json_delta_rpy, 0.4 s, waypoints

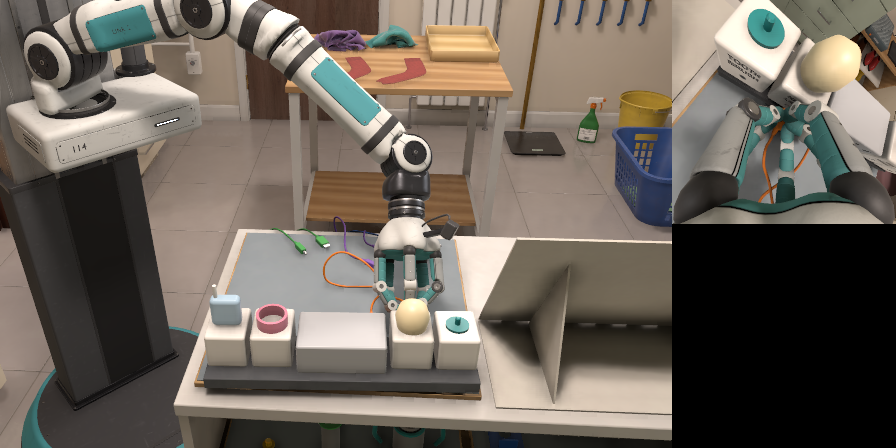R 794 183 914, 51 -47 -72, -81 -54 -22, 8, tips 0 -12 144, 9 -4 143, 6 8 142, -4 14 145, -12 -9 145. Base. Camera 1299 -414 1560, -64 56 -53, 67 75 0

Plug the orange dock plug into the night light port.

{"arm": {"position": {"x": 3.2, "y": -1.4, "z": -0.5}, "grip": 0.00, "thumb": {"thumb_x": 0.0, "thumb_y": 4.2, "thumb_z": -2.4}, "index": {"index_x": -6.6, "index_y": 2.8, "index_z": -4.2}, "middle": {"middle_x": -4.0, "middle_y": -5.4, "middle_z": -3.8}, "ring": {"ring_x": 3.8, "ring_y": -13.9, "ring_z": -7.3}, "little": {"little_x": 9.8, "little_y": 8.4, "little_z": -6.7}}}
